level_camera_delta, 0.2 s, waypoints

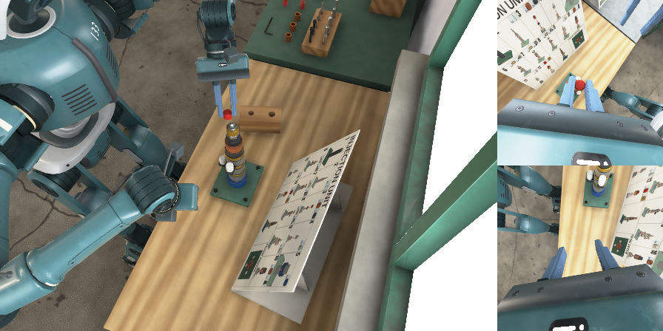R -166 743 356, 1 94 34, 100 0 -2, 54. L -65 700 564, 5 81 -58, -100 -1 -10, 19. Base. Camera 1032, -2 86 51, 100 2 0

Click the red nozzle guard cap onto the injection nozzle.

R500500500500500500500 L505513499500498500481 B500500500
